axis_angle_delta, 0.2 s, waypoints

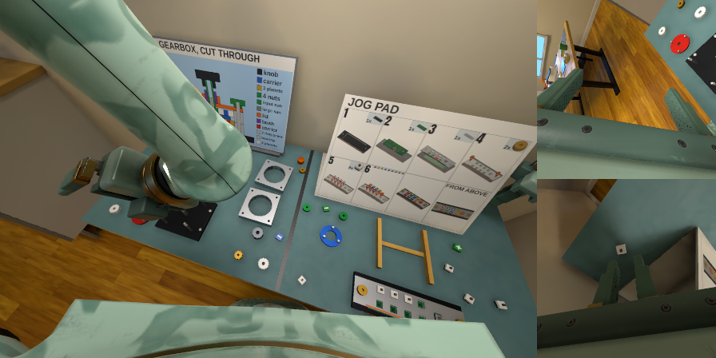R 442 -616 842, 0 2 -100, -66 75 1, 20. L 291 242 1047, 3 85 -53, 20 -52 -83, 110. Base. Camera 158 3 1311, 56 3 -83, 5 -100 0

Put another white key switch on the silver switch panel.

right position: 0.9 0.1 0.0; rotation: -0.14 -0.71 -0.69 1.0
left position: -0.1 0.0 0.0
base: 0.0 0.0 0.0
